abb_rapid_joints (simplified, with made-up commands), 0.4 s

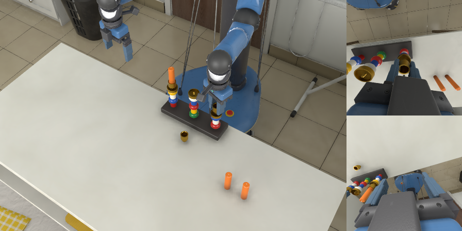R joints -21 48 66 0 -114 21, 638 2 261, 0 0 -100, 0 -100 0, 94. L joints 19 23 87 0 -111 150, 537 372 137, -1 0 -100, 19 98 0, 29. Torso joints 722. Camera 1276 888 1217, -44 -44 -78, -67 74 -4
T_ROB_R: MoveAbsJ [-21.3,47.9,66.0,0.0,-113.9,21.3], v10, fine, tool0;
T_ROB_R: g_MoveTo 94.0;
T_ROB_L: MoveAbsJ [18.8,22.9,87.2,-0.3,-110.9,150.4], v10, fine, tool0;
T_ROB_L: g_MoveTo 28.8;
Set_torso [721.8];

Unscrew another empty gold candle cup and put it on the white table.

T_ROB_L: MoveAbsJ [18.8,23.3,88.1,-0.3,-112.1,150.4], v10, fine, tool0;
T_ROB_L: g_MoveTo 20.8;
